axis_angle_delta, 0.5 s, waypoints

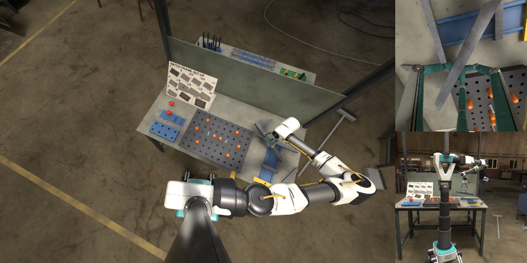R 420 -467 962, 0 0 -100, -49 87 0, 14, tips 0 -26 199, 7 5 196, -3 6 197. Base. Camera 29 -8 2044, 36 4 -93, 11 -99 -1

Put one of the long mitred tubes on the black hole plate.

position: 2.0 8.7 0.3; rotation: 0.00 0.00 -1.00 37.8; gripper: 2.6; thumb: 0.0 3.9 -1.5; index: -0.8 -2.5 -0.9; middle: 0.8 -2.8 -1.0
base: 0.0 0.0 0.0
